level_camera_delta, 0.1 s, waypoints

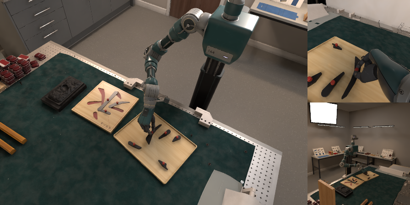R 52 954 552, 30 91 -27, -56 -6 -83, 1, tips 15 35 124, 16 58 126, 6 44 68, -10 41 61, -22 40 55. Base. Camera 1811, 5 78 62, 100 -7 0

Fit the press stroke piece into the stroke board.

R500486500499500500499t500505499i500495498m500500500r500500500l500500500 B500499500
